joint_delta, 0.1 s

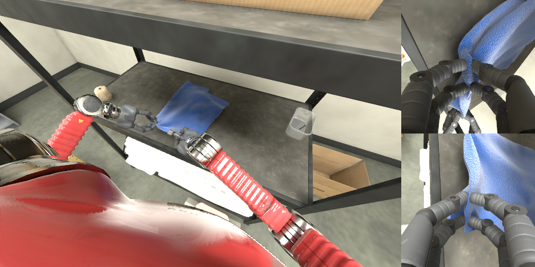R joints 27 -2 -69 109 9 -75 74, 348 236 940, 40 59 -70, 89 -8 44, 0, tips 19 -6 148, 18 9 145, -18 6 143, -18 -9 147. L joints -26 38 33 122 -103 75 -10, 365 403 942, 52 -45 -73, 82 1 58, 1, tips 16 9 147, 18 -8 145, -18 -6 144, -18 10 147. Torso joints 521. Head 25 54. Camera 85 30 1435, 53 24 -81, 42 -91 0

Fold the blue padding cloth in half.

R489528507571511479506500t499534476i500458471m500465476r500543467 L471487535549534522530499t502468479i500539473m500537473r500458468
